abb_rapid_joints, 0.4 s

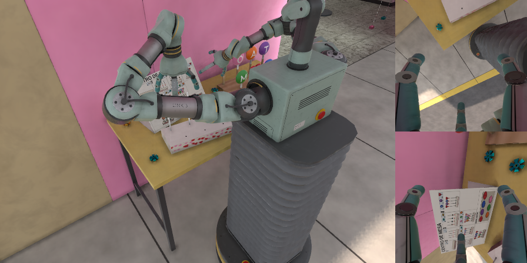R joints 99 28 -114 103 59 -67 -44, 654 -92 265, 73 12 -67, -66 38 -65, 142, tips 0 -82 146, 71 41 147, -71 41 147. L joints 143 74 -95 133 -105 146 -82, 242 340 468, 0 0 -100, 0 -100 0, 142, tips 0 82 147, 71 -41 147, -71 -41 147. Torso joints 418. Base. Camera -475 684 988, 65 -38 -66, -54 -84 -4
T_ROB_R: MoveAbsJ [98.9,27.7,-113.8,103.4,59.3,-67.3,-43.7], vmax, fine, tool0;
T_ROB_R: g_MoveTo 142.1;
T_ROB_R: Set_thumb [0.0,-82.0,146.4];
T_ROB_R: Set_index [71.1,41.3,146.6];
T_ROB_R: Set_middle [-70.9,41.2,147.0];
T_ROB_L: MoveAbsJ [142.5,74.2,-94.7,132.9,-105.1,146.4,-81.8], vmax, fine, tool0;
T_ROB_L: g_MoveTo 142.1;
T_ROB_L: Set_thumb [0.0,82.0,146.6];
T_ROB_L: Set_index [71.1,-41.0,146.5];
T_ROB_L: Set_middle [-71.1,-41.0,146.5];
Set_torso [418.2];
Set_base [0.0,0.0,0.0];

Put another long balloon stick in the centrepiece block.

T_ROB_R: MoveAbsJ [104.3,32.2,-115.8,103.2,90.9,-80.2,-16.8], vmax, fine, tool0;
T_ROB_R: Set_thumb [0.0,-82.0,146.7];
T_ROB_R: Set_index [70.6,41.4,146.7];
T_ROB_R: Set_middle [-70.8,41.2,147.0];
T_ROB_L: MoveAbsJ [142.7,74.2,-94.7,132.8,-105.3,146.6,-82.1], vmax, fine, tool0;
